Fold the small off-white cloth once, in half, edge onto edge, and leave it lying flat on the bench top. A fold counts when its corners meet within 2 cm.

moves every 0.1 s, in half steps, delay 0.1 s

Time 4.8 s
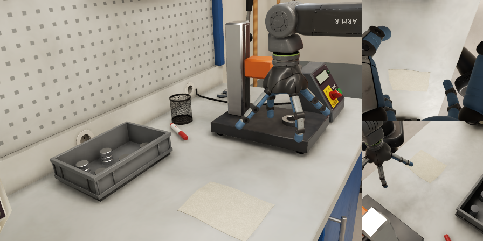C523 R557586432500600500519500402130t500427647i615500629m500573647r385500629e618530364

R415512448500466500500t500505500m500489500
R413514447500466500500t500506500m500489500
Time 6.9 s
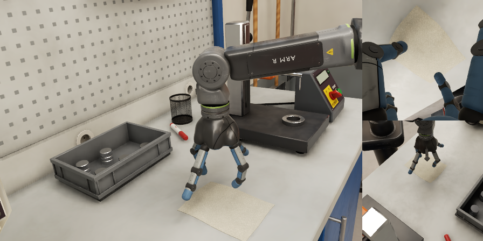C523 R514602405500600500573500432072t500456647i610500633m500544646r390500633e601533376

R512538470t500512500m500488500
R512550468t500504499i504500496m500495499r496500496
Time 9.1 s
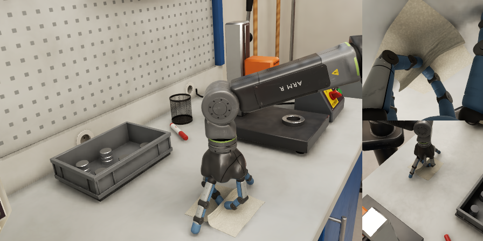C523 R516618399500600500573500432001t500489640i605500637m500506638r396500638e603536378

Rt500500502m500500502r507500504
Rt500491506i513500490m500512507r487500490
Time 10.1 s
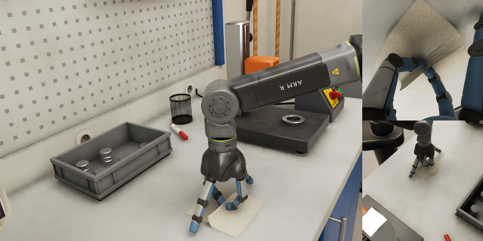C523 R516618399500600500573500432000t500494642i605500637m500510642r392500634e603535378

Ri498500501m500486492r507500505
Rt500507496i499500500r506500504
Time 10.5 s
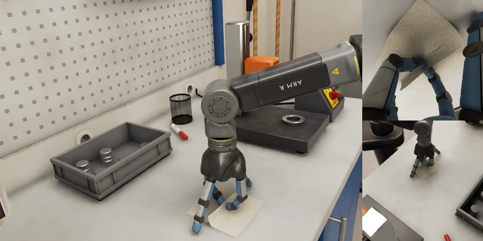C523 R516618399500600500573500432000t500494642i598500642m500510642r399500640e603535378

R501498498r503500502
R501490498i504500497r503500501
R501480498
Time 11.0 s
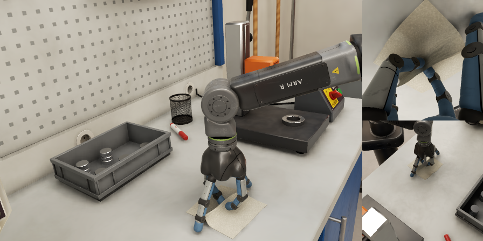C523 R516617399500600500573500432000t500494642i596500643m500510642r404500643e603535377

R500452500r505500502
R500462500
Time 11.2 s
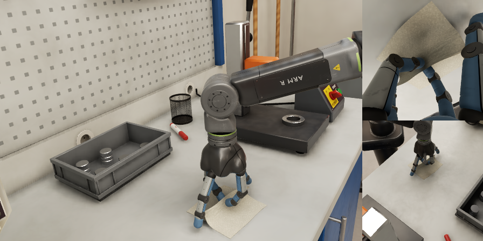C523 R516614399500600500573500432000t500494642i596500643m500510642r406500643e603534377

Rm500485491
R500490500
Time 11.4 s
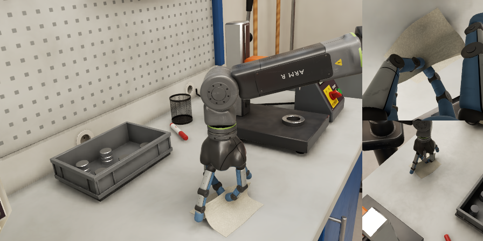C523 R516611399500600500573500432000t500494643i596500643m500510643r409500644e604533376

Rt500508495
hold
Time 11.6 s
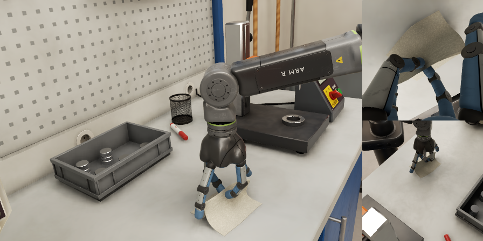C523 R516609399500600500573500432000t500494643i596500643m500510643r410500645e604533375

hold
R500478500t500507496m500486492
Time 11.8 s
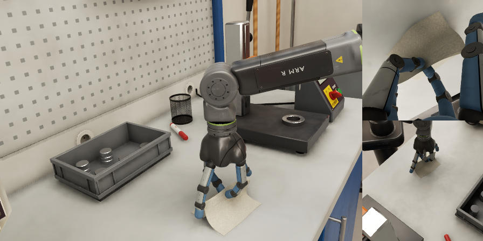C523 R516609399500600500573500432000t500494643i596500643m500510643r410500645e604533375

R500458500t500506497m500488494
R500442500t500505498m500490495
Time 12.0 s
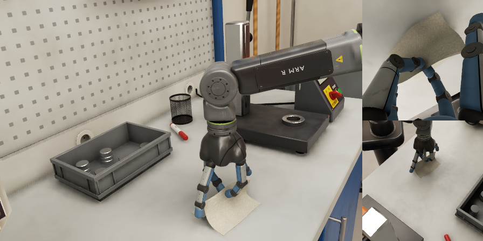C523 R516609399500600500573500432000t500494643i596500643m500510643r410500645e604533375

R499440502t500504498m500491495
R496450505498500499500m500492496
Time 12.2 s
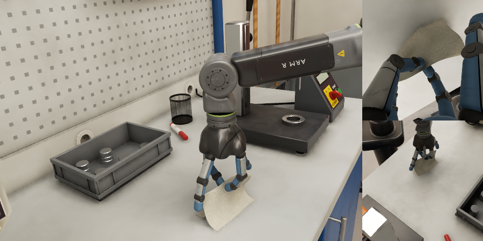C523 R516603399500600500573500432000t500494643i596500643m500510643r410500645e604532374

R490464509497500497500t500504498
R480488518492500493500
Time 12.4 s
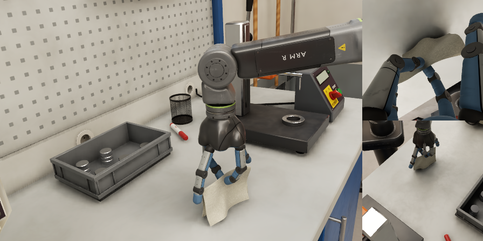C523 R516600399500600500573500432000t500494643i596500643m500510643r410500645e604531373

R470510527487500489500m500493496
R462530537483500483500
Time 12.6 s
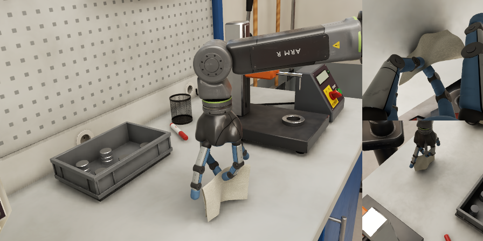C523 R515598401502600498573497432000t500493644i596500643m500510644r410500645e602531374

R455542545480500479500
R451550548477500476500
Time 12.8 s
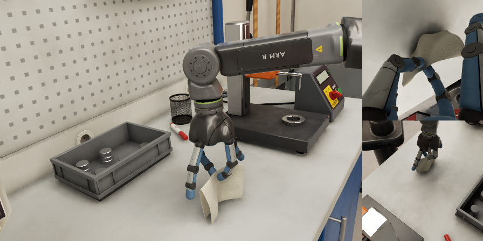C523 R513600403505600495573493432000t500494643i596500643m500510644r410500645e596533377

R449554549476500473500t500503499
R448554551476500473500m500493497
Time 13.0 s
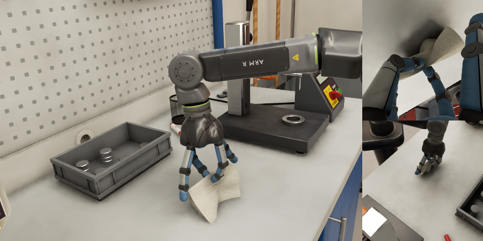C523 R508604407513598487572482433000t500494644i596500643m500510644r410500645e588538382

R449552549476500473500
R452544546476500473500t500504498
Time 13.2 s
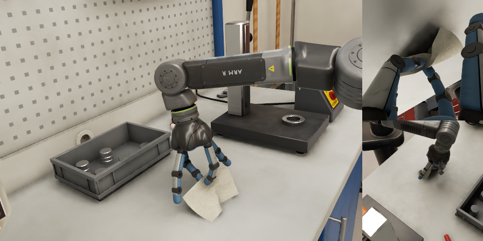C523 R505607410518597482571475434000t500494644i596500643m500510644r410500645e578544386

R458538537479500477500m500492496e373574506
R471524525485500483500
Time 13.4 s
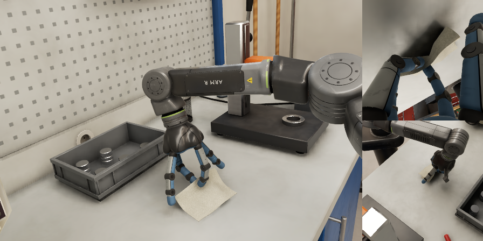C523 R501611414526593474568463437000t500493644i596500643m500510644r410500645e568550388

R484512513493500491500
R493504506
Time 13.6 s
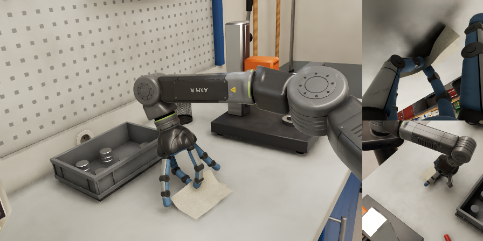C523 R498613416531590471566457439000t500493644i596500643m500510644r410500645e559556388

hold
hold
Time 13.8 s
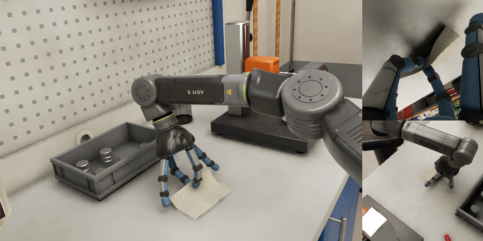C523 R498613416532590470566456439000t500493644i596500643m500510644r410500645e557557388

hold
Ri507500495
Rt500501500m500496498r494500497
Rt500494501i514500491m500503500r486500492
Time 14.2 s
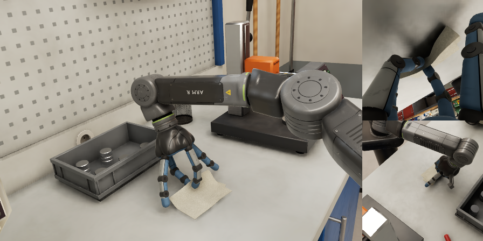C523 R498614416532590470566456439000t500493644i596500643m500510644r410500645e556557388

Rt500489502i519500486m500508502r481500489
Rt500489502m500509502r485500490
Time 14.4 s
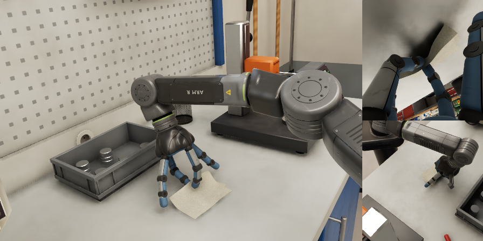C523 R498614416532590470566457439003t500491645i601500640m500510644r402500641e556557388

Ri510500492r489500492
R499500502t500498501m500503501r492500494
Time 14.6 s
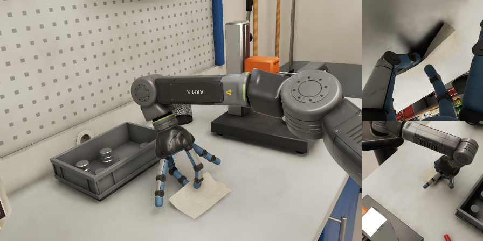C523 R498613416532590470566457439017t500483646i612500632m500516646r392500634e556557388

R493498508502500501500
R485494516505500504500
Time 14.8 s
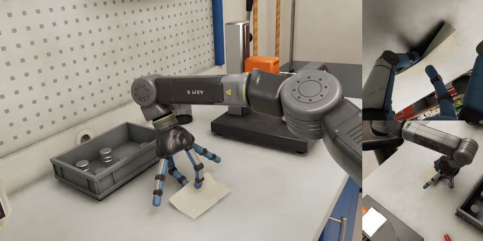C523 R498613416532590470566457439020t500482647i614500630m500518646r387500630e556557388

R480484524511500511500
R481472531517500517500
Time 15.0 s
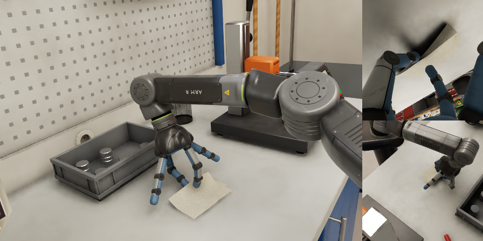C523 R497613417531590471566457438020t500482647i614500629m500518646r385500629e555557387

R498458533523500524500
R524450533528500528500t500504500m500498500
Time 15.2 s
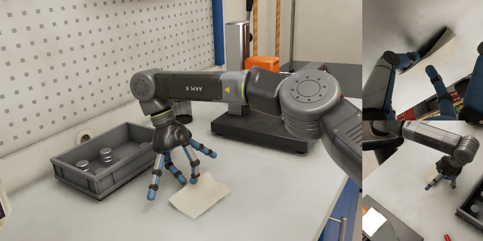C523 R495612419528592474568462437020t500482647i614500629m500518646r385500629e555557387

R560458523529500531500t500503499m500497499e639416490
R586472512531500531500t500506497i498500502m500492497r502500502e668410477
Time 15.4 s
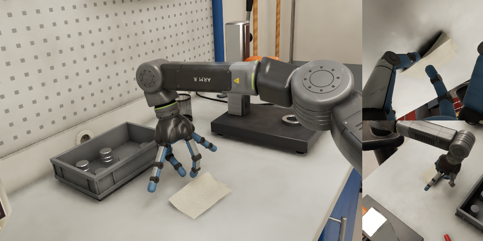C523 R496607423519596482571474434018t500484647i615500629m500518646r385500629e560553387

R595500498527500530500t500504500i500500499m500496500r501500500e671420468
R588522489524500527500t500503501m500497501
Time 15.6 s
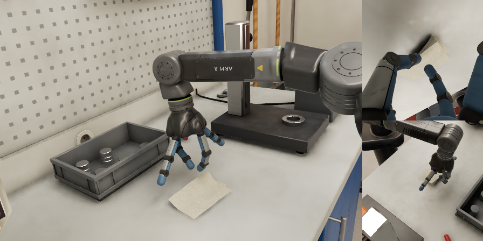C523 R503605425511599490572485433011t500487645i614500630m500514645r386500630e572546386

R563538488516500519500t500502502i501500499m500498502r499500499
R534542494510500513500t500504500m500496500
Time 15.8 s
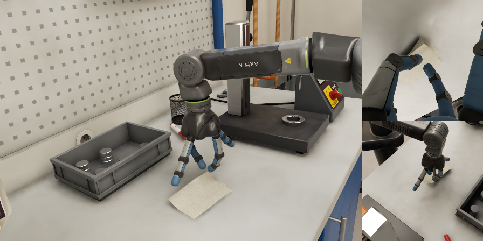C523 R508606424505600495573493432009t500488646i612500631m500513646r388500632e585540384

R503536508t500505500m500495500
R483526521t500506500m500495500
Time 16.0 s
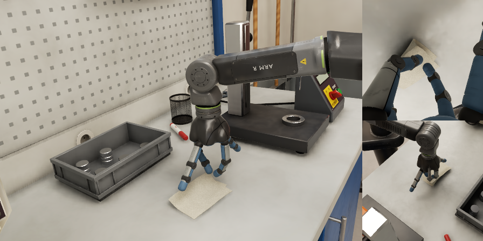C523 R512609424501600499573499432006t500490647i612500632m500512647r388500632e592538382

R469518531m500495500
R464514533t500501499m500498499
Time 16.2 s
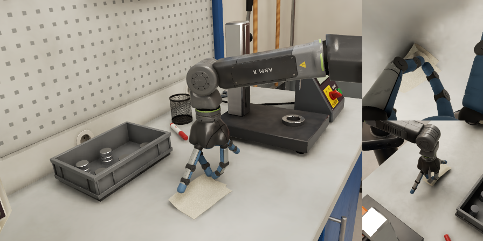C523 R511612425500600500573500432000t500493647i613500631m500509647r387500631e592539383

R464512531t500505497i501500499m500492496r499500499
R466514527t500509495i497500502m500487493r503500502
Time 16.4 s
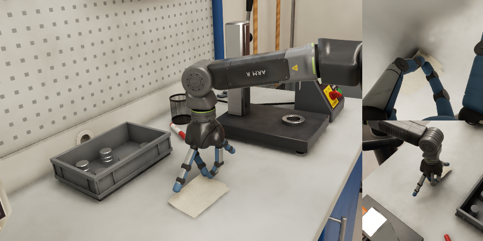C523 R508613427500600499573500432000t500494647i613500631m500508647r387500631e589542385

R471516525t500511495i494500505m500486492r506500505
R475518520t500510495i493500506r507500506
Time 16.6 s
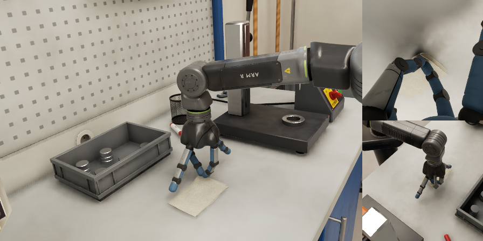C523 R506614430500600499573500432000t500495646i611500632m500507646r388500632e586544386

R484514513i495500504r505500504
R491510507i496500503r504500503
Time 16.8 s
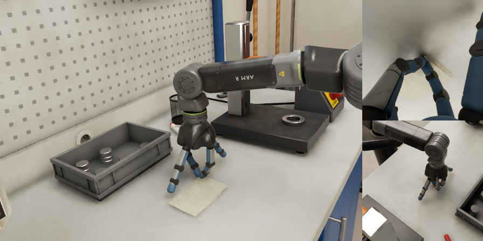C523 R503615431500600499573500432000t500496647i606500636m500507647r394500636e583545387

Ri497500502r503500502
Ri497500502r503500502
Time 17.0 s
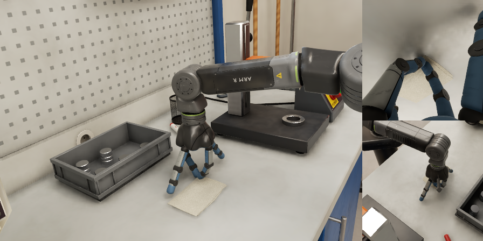C523 R502616432500600499573500432000t500496647i603500639m500507647r397500639e582546388

hold
Ri498500501r502500501
R500496500t500509495
R499478502t500501497i503500498m500495495r497500498
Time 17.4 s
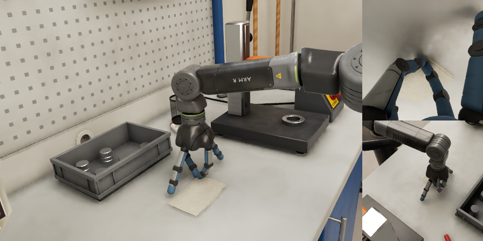C523 R502616432500600500573500432000t500496647i600500641m500507647r400500640e582546388

R499456502t500487500i510500493m500510499r490500493
R493430506t500480500i510500493m500520500r490500493
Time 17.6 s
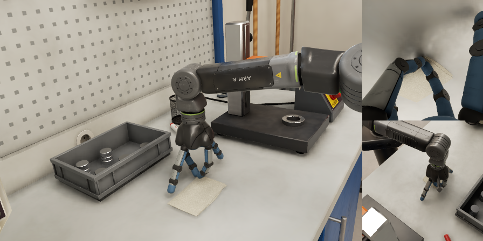C523 R502615432500600500573500432000t500494646i602500640m500507646r398500640e582546388

R490410509t500479502i507500494m500521502r493500494
R483400515t500487500i505500496r495500496
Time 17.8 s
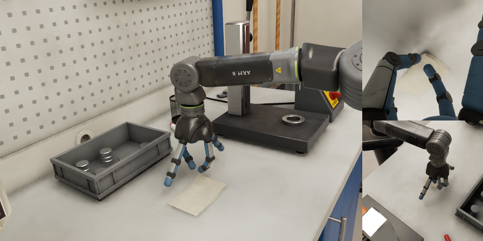C523 R502610433500600500573500432020t500481646i608500635m500518645r392500635e581545387

R479398520i504500497m500507501r496500497e450484485
R473406526
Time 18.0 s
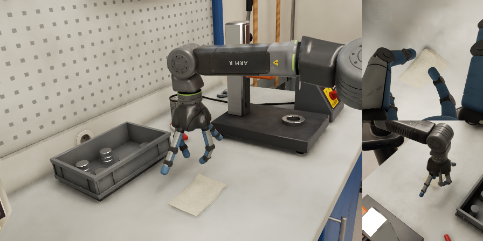C523 R501602434500600500573500432038t500473647i609500634m500527647r391500634e579544386

R469418529i504500496r496500496
R474442522i504500496r496500496
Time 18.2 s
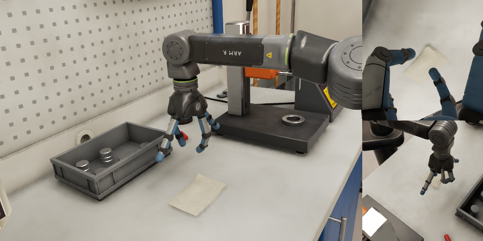C523 R499594436500600500573500432040t500472646i611500633m500528647r389500633e575543385

R484468513
hold
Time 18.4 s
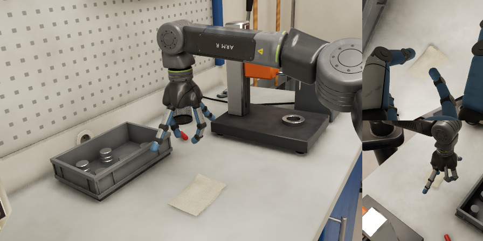C523 R496590438500600499573500432040t500472646i611500633m500528647r389500633e570543384

hold
hold
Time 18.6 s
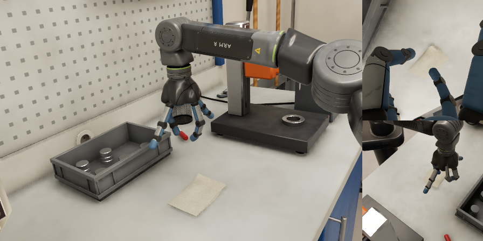C523 R496589438500600499573500432040t500472646i611500633m500528647r389500633e568544384

hold
hold
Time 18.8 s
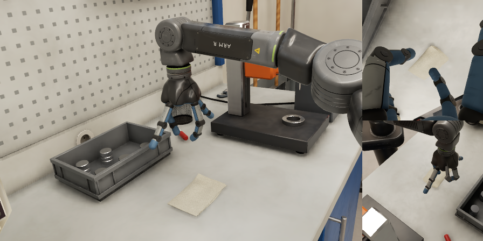C523 R496589438500600499573500432040t500472646i611500633m500528647r389500633e568544384

hold
hold
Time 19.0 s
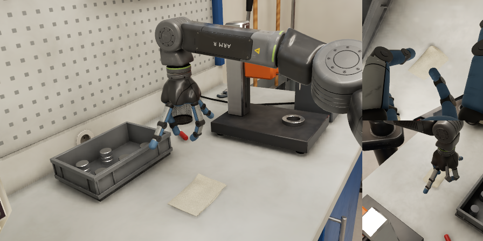C523 R496589438500600499573500432040t500472646i611500633m500528647r389500633e568544384

hold
hold
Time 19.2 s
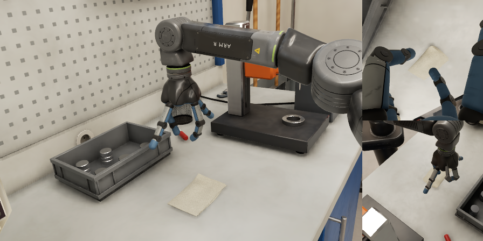C523 R496589438500600500573500432040t500472646i611500633m500528647r389500633e568544384

hold
hold
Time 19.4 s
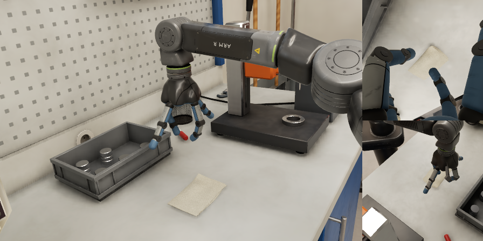C523 R496589438500600500573500432040t500472646i611500633m500528647r389500633e568544384

done
